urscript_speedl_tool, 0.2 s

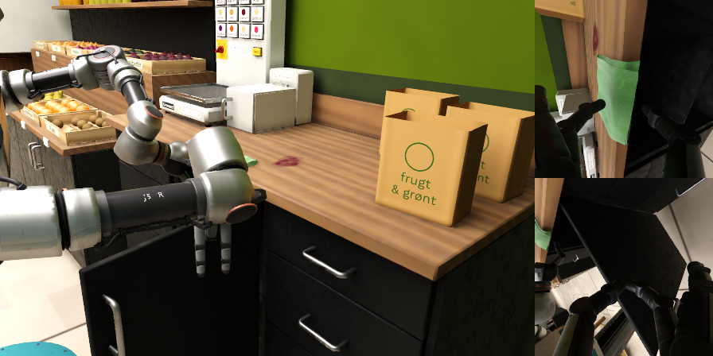R -109 377 753, -16 79 59, 20 61 -76, 0, tips 0 -7 144, 23 91 138, 0 7 146, -23 92 138. L -155 385 1130, 69 43 59, -32 90 -28, 53, tips 0 36 145, 23 -102 129, 0 -35 147, -23 -102 129. Base. Camera 1264, 1 34 94, 100 -2 0

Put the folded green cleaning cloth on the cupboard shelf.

speedl(in_tool([0.000, 0.000, 0.000, 0.00, 0.00, 0.00]), a=5) # right
rq_move(255) # right
set_thumb([0.000, 0.000, 0.000]) # right
set_index([0.000, 0.000, 0.000]) # right
set_middle([0.000, 0.000, 0.000]) # right
set_ring([0.000, 0.000, 0.000]) # right
speedl(in_tool([-0.002, -0.025, 0.043, 0.00, 0.00, 0.00]), a=5) # left
rq_move(147) # left
set_thumb([0.000, 0.000, 0.000]) # left
set_index([0.000, 0.000, 0.000]) # left
set_middle([0.000, 0.000, 0.000]) # left
set_ring([0.000, 0.000, 0.000]) # left
set_base([0.000, 0.000, 0.00])
